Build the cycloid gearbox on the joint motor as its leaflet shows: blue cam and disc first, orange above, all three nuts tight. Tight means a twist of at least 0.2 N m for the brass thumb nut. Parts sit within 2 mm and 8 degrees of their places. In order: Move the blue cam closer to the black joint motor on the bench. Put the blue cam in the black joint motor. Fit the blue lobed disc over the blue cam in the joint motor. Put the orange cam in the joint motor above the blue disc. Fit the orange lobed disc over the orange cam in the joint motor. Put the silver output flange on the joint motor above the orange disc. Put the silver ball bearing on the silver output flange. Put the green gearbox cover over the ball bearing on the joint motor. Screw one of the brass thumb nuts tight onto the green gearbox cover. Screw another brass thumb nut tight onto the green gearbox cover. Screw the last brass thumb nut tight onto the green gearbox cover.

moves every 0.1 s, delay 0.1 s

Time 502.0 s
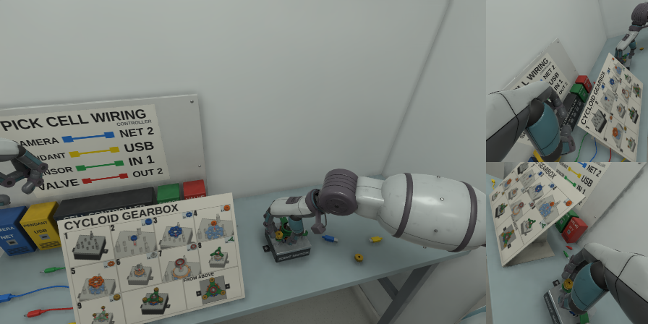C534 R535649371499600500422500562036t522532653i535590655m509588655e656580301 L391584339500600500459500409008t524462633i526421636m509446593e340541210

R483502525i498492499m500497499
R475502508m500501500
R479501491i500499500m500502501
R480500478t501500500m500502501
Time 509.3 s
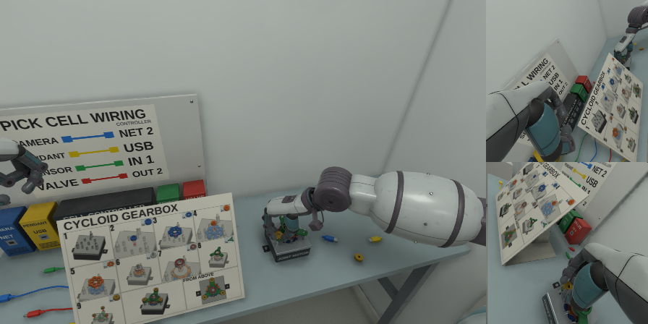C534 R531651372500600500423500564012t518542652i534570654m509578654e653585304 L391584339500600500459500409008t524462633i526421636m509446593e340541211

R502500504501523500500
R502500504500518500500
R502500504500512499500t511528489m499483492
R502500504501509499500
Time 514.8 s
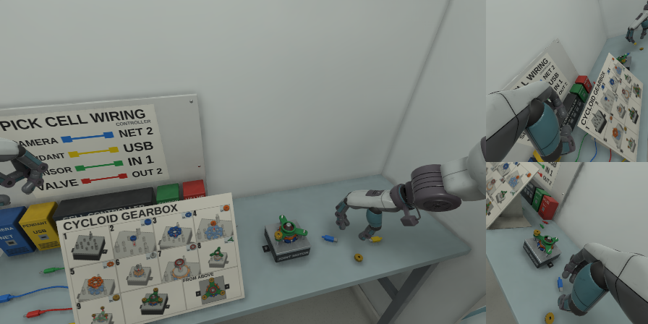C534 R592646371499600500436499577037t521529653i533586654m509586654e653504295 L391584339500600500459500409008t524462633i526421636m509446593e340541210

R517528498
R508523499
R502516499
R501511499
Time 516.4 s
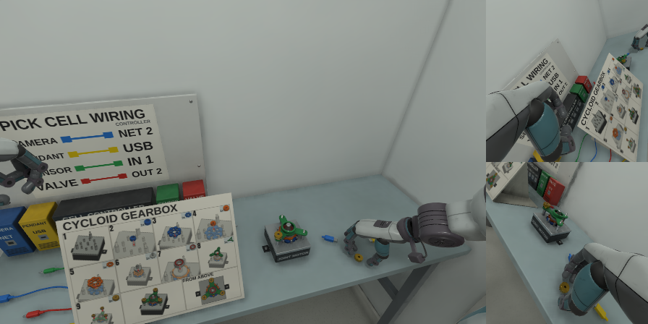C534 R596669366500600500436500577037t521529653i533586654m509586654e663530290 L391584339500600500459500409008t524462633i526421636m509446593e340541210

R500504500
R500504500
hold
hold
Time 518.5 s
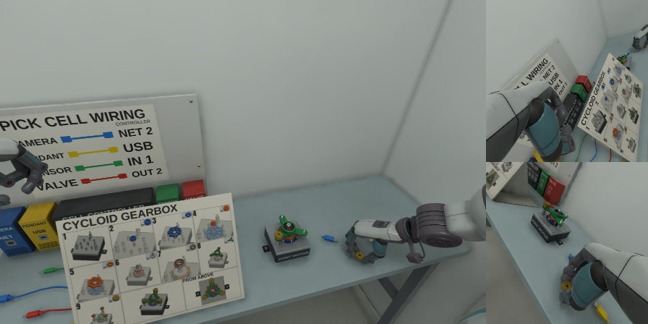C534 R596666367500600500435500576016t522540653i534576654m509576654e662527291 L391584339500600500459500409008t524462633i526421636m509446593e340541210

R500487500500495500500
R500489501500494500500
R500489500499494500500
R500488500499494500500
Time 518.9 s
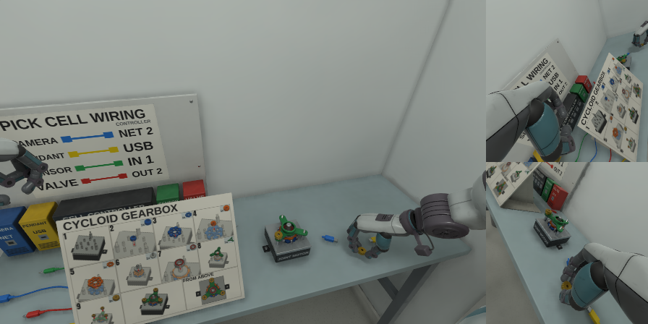C534 R596661367500600500429500571016t522540653i534576654m509576654e656515297 L391584339500600500459500409008t524462633i526421636m509446593e340541210

R499488500500494500500
R498482501500490500500
R494473502500485500500e464458525
R491465504500480500500e458454525
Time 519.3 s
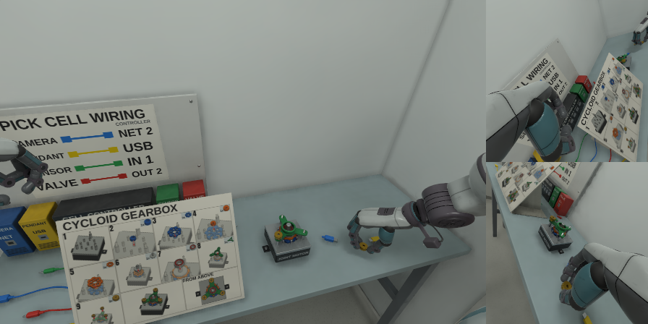C534 R595654367500600501420500560016t522540653i534576654m509576654e646502305 L391584339500600500459500409008t524462633i526421636m509446593e340541210

R481465508499476500500t499510497i499496499m500495498e456462527
R467469515499472500500t499511497m500494498e449468535
R454476521499469500500i499495499e444480543
R448485524499468500500
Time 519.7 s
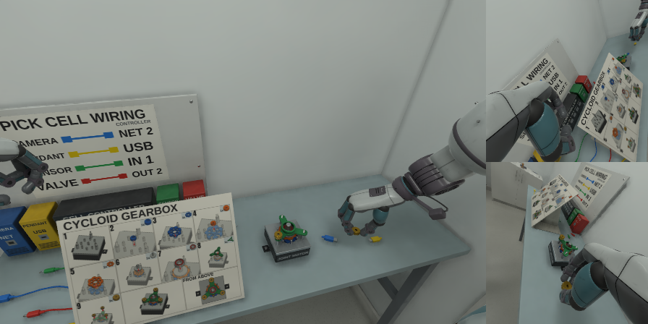C534 R583641373500600501403500526016t521540653i533576654m509577655e626489318 L391584339500600500459500409008t524462633i526421636m509446593e340541211

R447493525499467500500
R447495525499467500500t500511497
R447496525499468501500e457514537
R447496526500468501500e472522531
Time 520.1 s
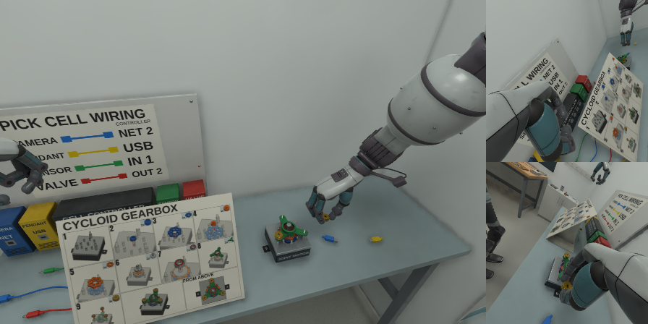C534 R561639382500600500402500480016t521540653i533575654m509577655e605491334 L391584339500600500459500409008t524462633i526421636m509446593e340541210

R449498526500469501500e480529527 Le500503500
R451501524500470500500e480533527
R457504521500474500500e483534524
R469513513500480500500e486533521
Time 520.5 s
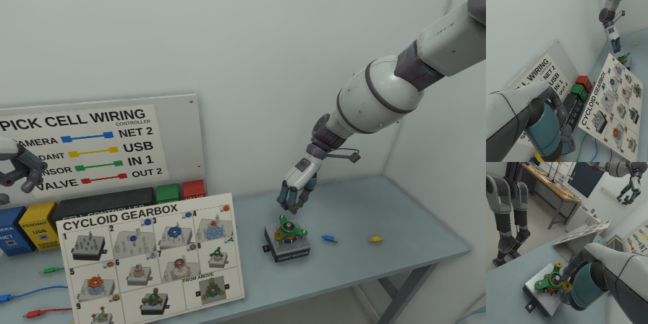C534 R541639392500600500419500441016t521540653i533575654m509577655e596504346 L391584339500600500459500409008t524462633i526421636m509446593e340542211

R482517507500487501500e493528515 Le500499500
R492513504501493501500e501519507
R499510500501496501500e502513504
R502510498e501509503
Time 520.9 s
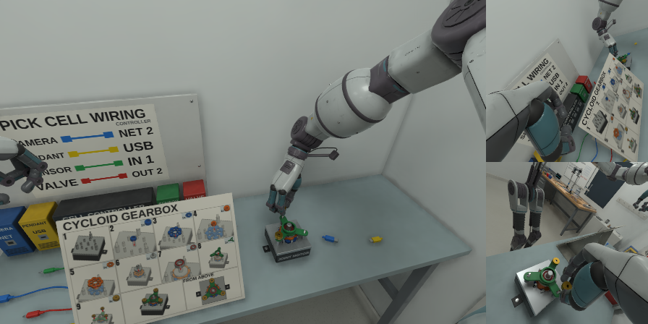C534 R537645394500600499428500431016t521540653i533575654m509577655e595512350 L391584339500600500459500409008t524462633i526421636m509446593e340541210

R500505500t499509498i499496499e501504501
Rt499507498i500497499m500495498
hold
hold
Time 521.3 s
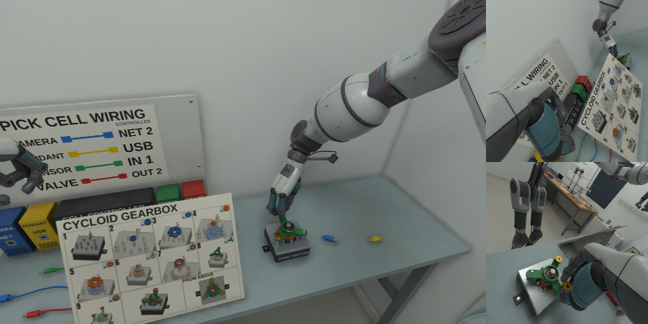C534 R537646394500600500428500430016t521539653i534575654m509577655e595514350 L391584339500600500459500409008t524462633i526421636m509446593e340541210

Ri499498499
R501500500
R501501500
R501503500
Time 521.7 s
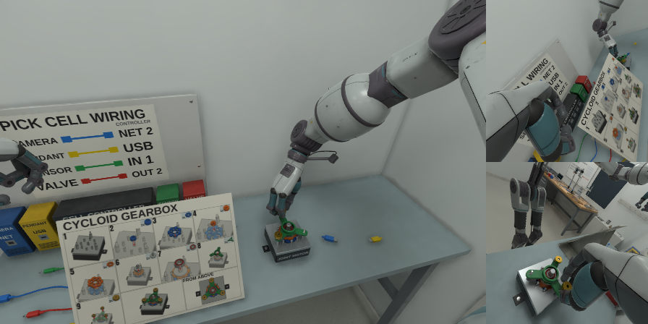C534 R537646394500600500428500430016t521539653i533575654m509577655e595514350 L391584339500600500459500409008t524462633i526421636m509446593e340541210

R501505500
R501506500
R501506500
R501505500
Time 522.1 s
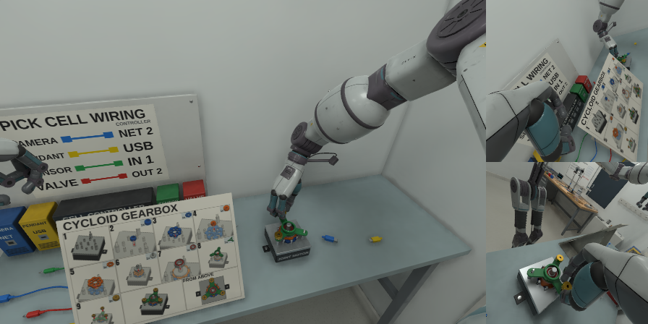C534 R537649394500600500428500430016t521539653i533575654m509577655e595515351 L391584339500600500459500409008t524462633i526421636m509446593e340541210

R501505500
hold
R501502500
hold
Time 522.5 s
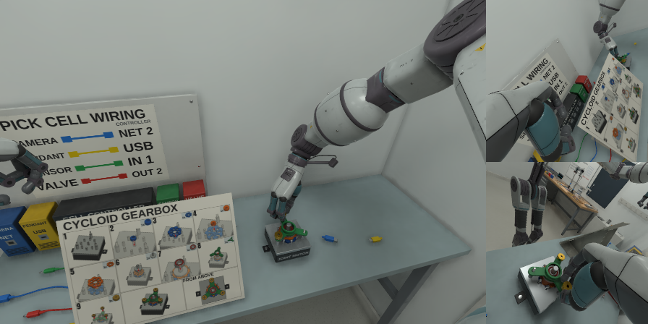C534 R537650394499600500428500430016t521540653i533576654m509577655e595516351 L391584339500600500459500409008t524462633i526421636m509446593e340541210

hold
R500501500500511499500t500510498i500496499m500493498
R500501500500524499500t500511497i500495498
R500501499500537500500i499495499
R500501499500545501500
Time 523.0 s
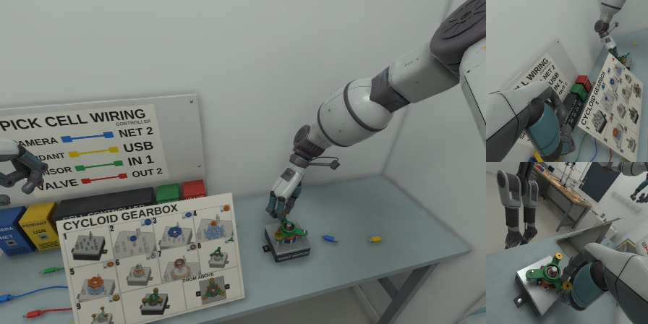C534 R537650394501600500415501447016t521540653i534575654m509577655e601514348 L391584339500600500459500409008t524462633i526421636m509446593e340541210

R499501499501547501500t501511497i499496499
R499501500501544500500
R499501500501535500500
R499501500500525501500
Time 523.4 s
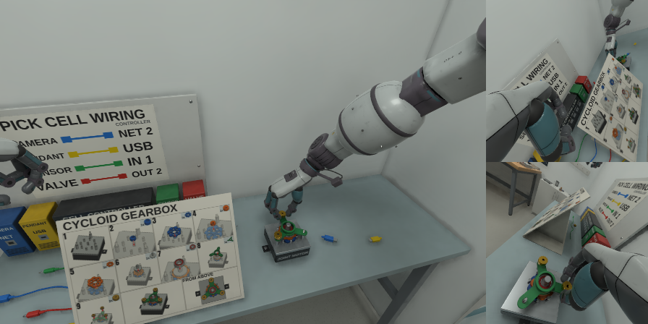C534 R537650394501600500400501507016t521540653i534575654m509576655e610509342 L391584339500600500459500409008t524462633i526421636m509446593e340541211

R500501500500514501500
R500501500
hold
hold
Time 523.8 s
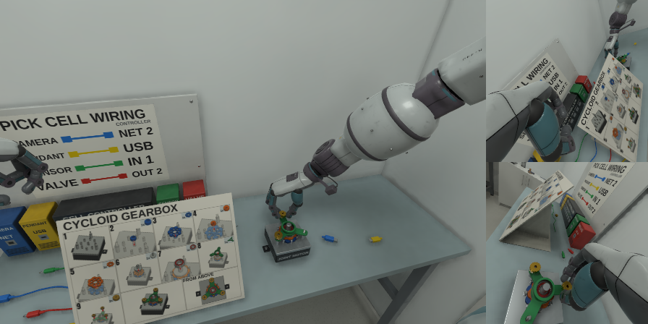C534 R537650394500600500403500524016t521539653i534575654m509576655e612509340 L391584339500600500459500409008t524462633i526421636m509446593e340541210

R499500500500493500500t501509498i499497499m500495498
R500499501500486500500t500503499i500499499m500498499
R500499501500483500500t500499500i500501500m500501500
R500499502500482500500
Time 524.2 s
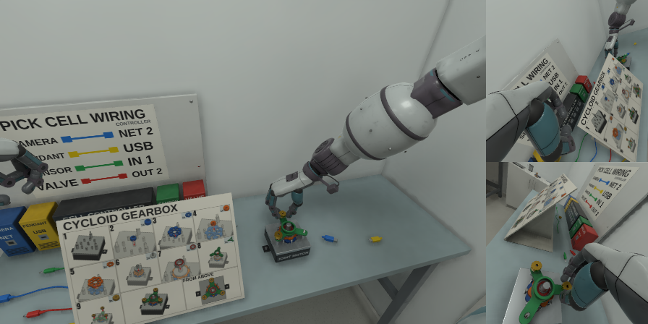C534 R537650394500600500401500512017t521539653i534576654m509576655e611509341 L391584339500600500459500409008t524462633i526421636m509446593e340541210

R499498507500482500500t499499500i500501500m500501500
R497499512500484500500m500501500
R489500515500490499500t499497500i500502500m500503500
R482502513t500494500i499506500m500507500
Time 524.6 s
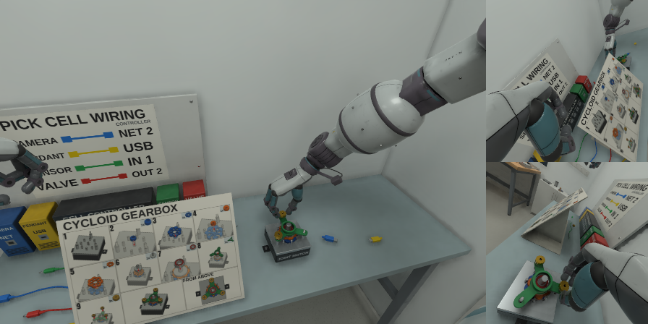C534 R536649397500600500401500489020t521537653i534578654m509578655e605512345 L391584339500600500459500409008t524462633i526421636m509446593e340541211

R488501497
R499500480t501497500i500504500
R504497469
R505497468
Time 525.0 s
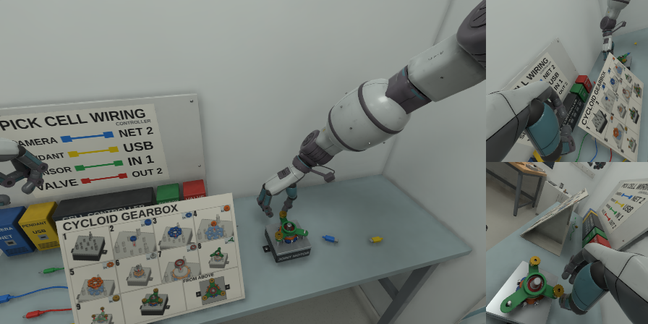C534 R533650394501600500401501488036t515528653i533584654m509584655e605510344 L391585339500600500459500409008t524462633i526421636m509446593e340541210

R518498479t509507499
R530500497t506508499
R523502513t501502499
R507502523t499500500
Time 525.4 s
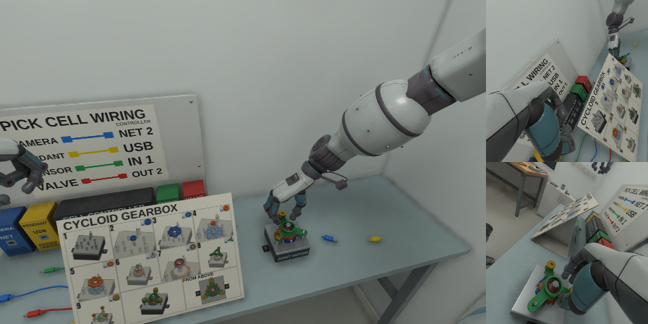C534 R541649389500600501401500488033t523532653i534585654m510588656e611509341 L391584339500600500459500409008t524462633i526421636m509446593e340541211

R500502532m499494498
R498502533m498490497
R485501522m499492497
R472502506i498490499m500498500
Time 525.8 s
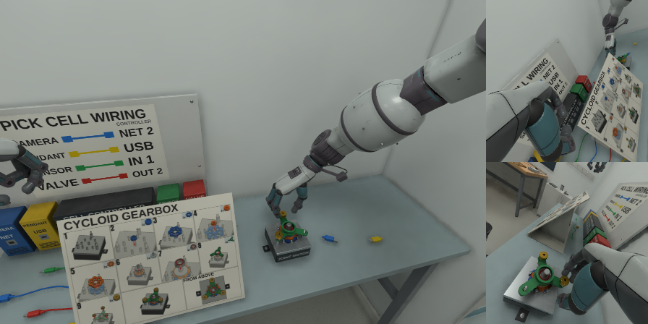C534 R540649399500600500401500487035t522532653i535591655m509584654e606512345 L391584339500600500459500409008t524462633i526421636m509446593e340541210

R477502487m500501500
R492501475i500499500m500502501
R502499470i500501500
R505498471
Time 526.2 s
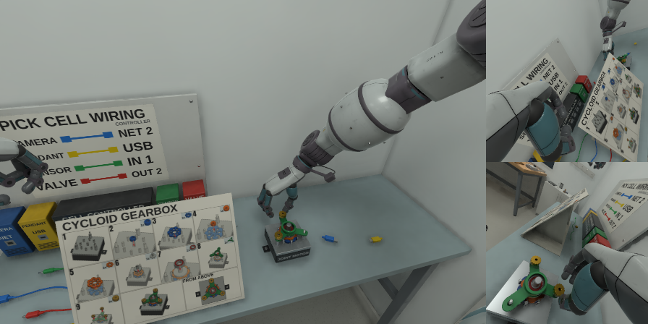C534 R533650394501600500401501488036t516527653i534583654m509584654e605510344 L391584339500600500459500409008t524462633i526421636m509446593e340541210

R518498482t507508500
R530499498t504507499
R521502514t501502500
R504503524t499499500
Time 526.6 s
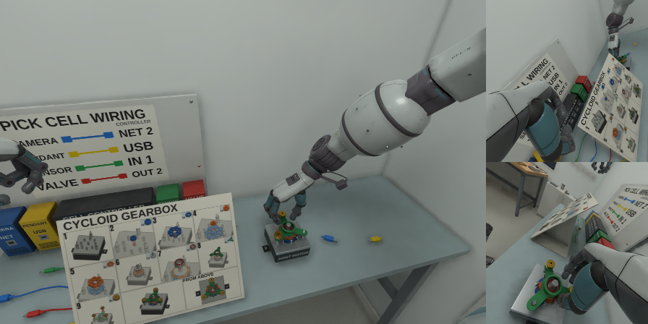C534 R541649390500600500401500488033t523533653i534584655m509589656e611510342 L391584339500600500459500409008t524462633i526421636m509446593e340541211

R499504531m500493498
R498503531m500491498e490512510
R485502520e486508510
R472502504i498491499m500499500e483502509
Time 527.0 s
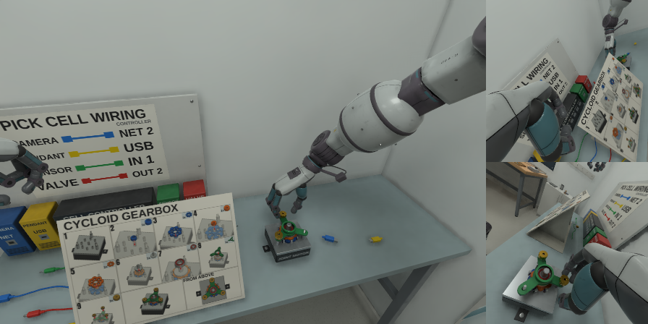C534 R540650400500600500401500488035t522532653i535590655m509583654e606513345 L391584339500600500459500409008t524462633i526421636m509446593e340541210

R477500486m500501500e491496503
R494500475i500499500e506494495
R502499470i500501500m500501500e513490490
R503498471500500501500
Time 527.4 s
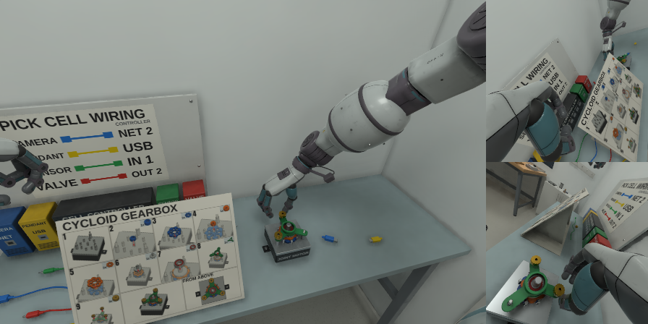C534 R533650394501600500401501488036t516527653i533583655m509584654e606511344 L391585339500600500459500409008t524462633i526421636m509446593e340541210

R516498481t507508499
R529497497t505509499
R523499512t501503500
R506501522t499500500
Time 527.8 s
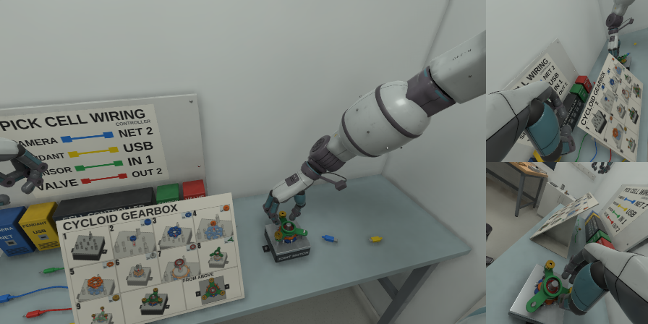C534 R540649389500600501401500488033t523533653i533584655m510587655e612510341 L391584339500600500459500409008t524462633i526421636m509446593e340541210

R499501531
R497501533m498491498
R484501522m499493498
R470502506i499491499m500499500
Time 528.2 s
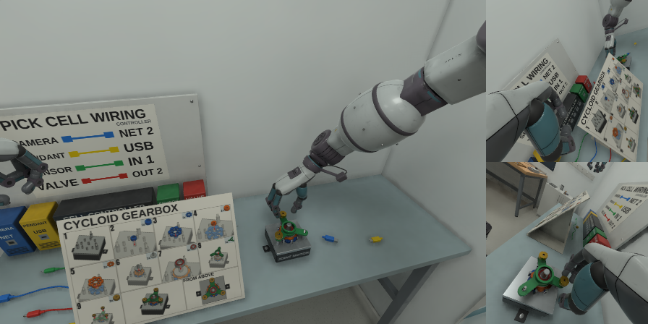C534 R539649399500600500401500488034t521532653i534590655m509584654e606513345 L391584339500600500459500409008t524462633i526421636m509446593e340541210

R476502486i500496499
R492500475i500499500m500502501
R502499470i500501500
R505498471t506502500m500501500
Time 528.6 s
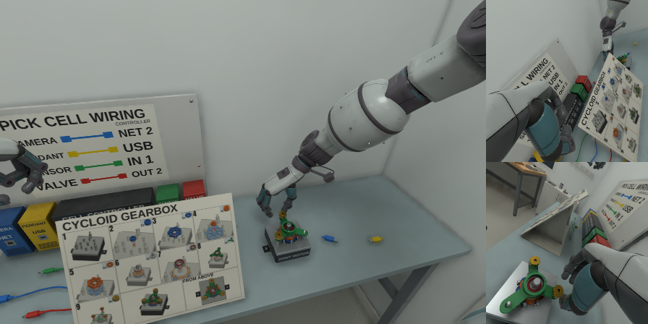C534 R532650395501600501401501488035t513528653i534583654m509584654e605510344 L391584339500600500459500409008t524462633i526421636m509446593e340541210

R518499480t511508500
R529499495t509511500
R522500511t502503500
R505501522t499500500
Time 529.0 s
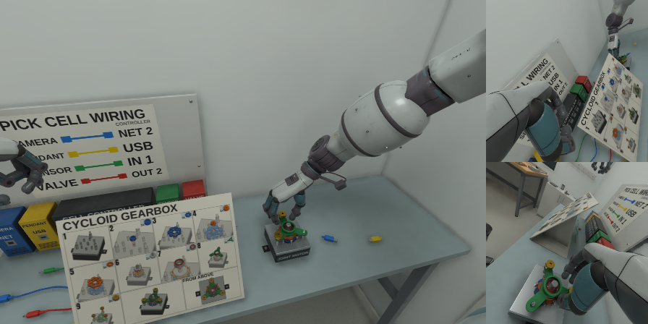C534 R540649389500600501401500488033t524533653i534584655m509587655e611510341 L391584339500600500459500409008t524462633i526421636m509446593e340541211

R499503531m499495499
R497503532t498499500m499492498
R484502521
R471501504i498492499m500499500
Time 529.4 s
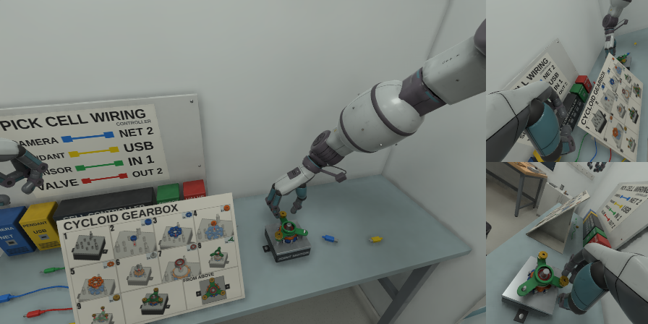C534 R539650399500600500401500488034t522532653i535589655m509584654e605513345 L391584339500600500459500409008t524462633i526421636m509446593e340541210

R478501485i499497499m500501500
R495500474
R504499470i500501500m500501500
R503499470t506502500
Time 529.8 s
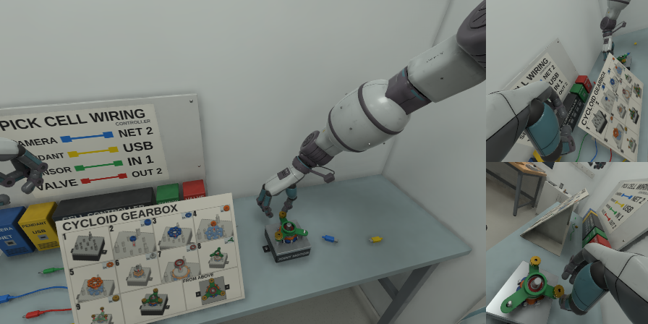C534 R533650394501600501401501488036t514527653i533583654m509584654e605510344 L391584339500600500459500409008t524462633i526421636m509446593e340541210

R500499480t509508500
R498499492t506509499
Rt502504499
hold
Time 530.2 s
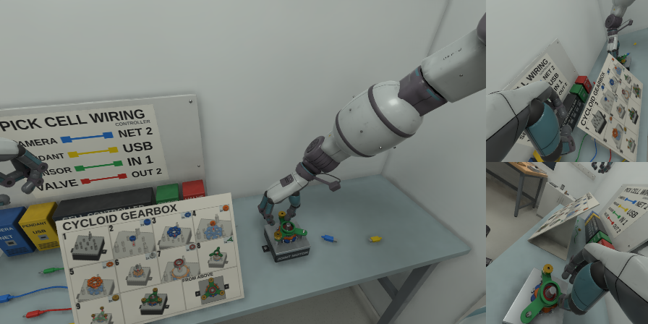C534 R533650388500600501401500488033t521531653i533584654m509584654e607509344 L391584339500600500459500409008t524462633i526421636m509446593e340541211

R503501501
R518501502
R531502505t501501500
R524502513
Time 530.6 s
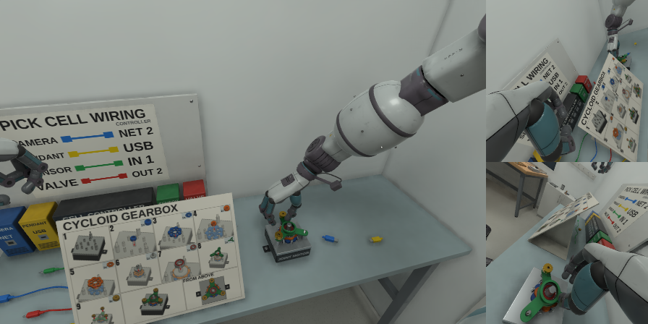C534 R538650388501600500401501488030t522534652i533584654m509584654e611510341 L391584339500600500459500409008t524462633i526421636m509446593e340541210

R507501521t499499501
R501502530t499498501m500493499
R498501532m499489498
R484501522i499495499m500491498
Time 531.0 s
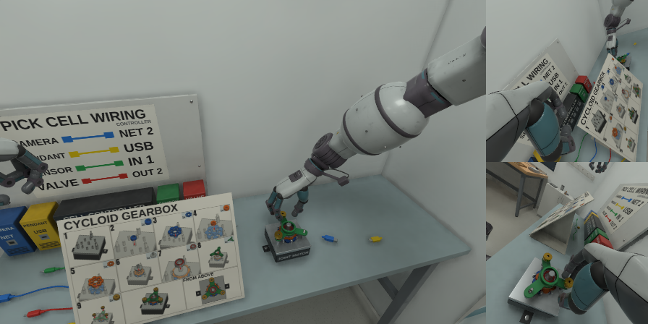C534 R541650397500600500401500487037t522532653i535592656m509586655e608513345 L391584339500600500459500409008t524462633i526421636m509446593e340541211

R471501505i498489499m500498500
R477501486m500502500
R492498475i500499500
R501498470i500501500
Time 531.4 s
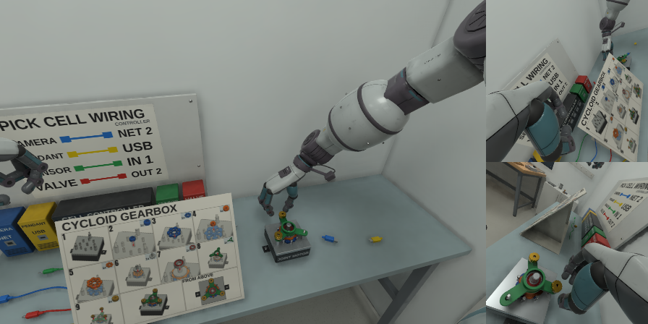C534 R533651396501600500401501488032t520531654i533582655m509583654e603511345 L391584339500600500459500409008t524462633i526421636m509446593e340541210

R504498470
R517498481t507508499
R529498497t504507499
R522501513t501502499
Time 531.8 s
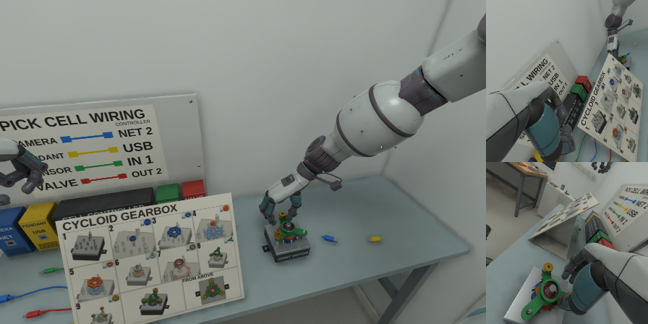C534 R537650388500600501401500488032t522531653i533584655m509584654e610509341 L391584339500600500459500409008t524462633i526421636m509446593e340541210

R506503522t499500500
R499504531m499494499
R497503532m499491498e487511511
R483502521m499492498
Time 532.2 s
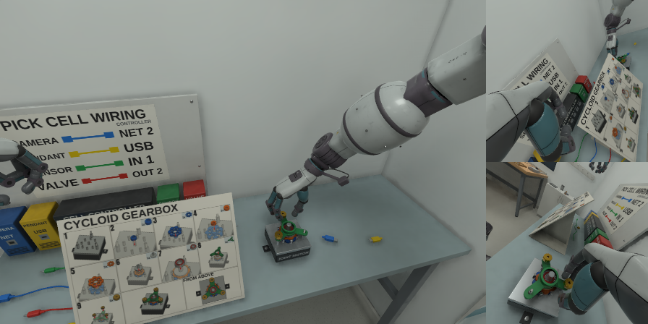C534 R540650396500600500401500487036t522532653i535590656m509586655e608513345 L391584339500600500459500409008t524462633i526421636m509446593e340541210

R471501505i499492499m500499500
R478502485
R494500474i500499500m500502501
R503497470i500501500
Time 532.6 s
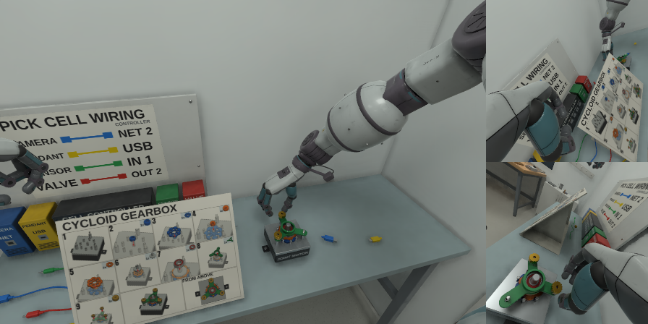C534 R532651396501600500401501488032t518531653i534583655m509583654e604512345 L391585339500600500459500409008t524462633i526421636m509446593e340541210

R505496472t506503500i500501500m500501500
R518496483t508509500
R530498498t504507499
R523501512t501502500
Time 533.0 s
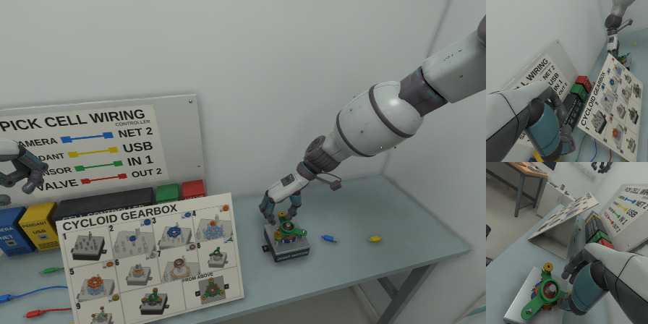C534 R537650389500600501401500488032t522532653i534584655m509584655e611509342 L391584339500600500459500409008t524462633i526421636m509446593e340541211

R506503522t499500500
R500504531m500494498
R498503533t499499500m499490498
R484501521m499491498
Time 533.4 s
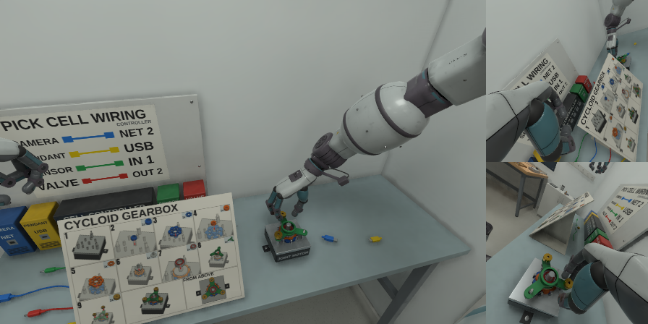C534 R540650396500600500401500487036t522532653i535591656m509587655e608513345 L391585339500600500459500409008t524462633i526421636m509446593e340541211

R471500506i498490499m500498500
R477500487i499494499m500501500
R494499476i500499500
R503499470m500502500
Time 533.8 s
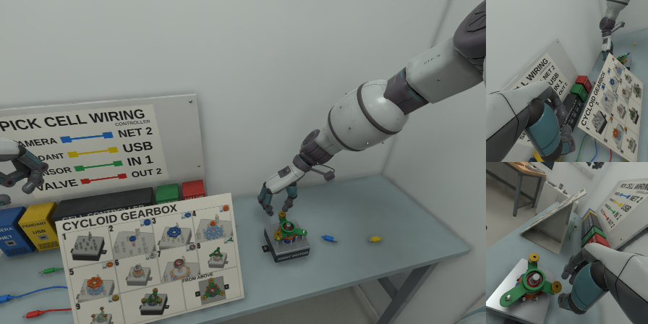C534 R533650397501600500401501488032t520531653i533583655m509583654e604511345 L391585339500600500459500409008t524462633i526421636m509446593e340541210

R505498470
R517497481t507507499i500501500
R530497498t503506499
R522501514t501501500
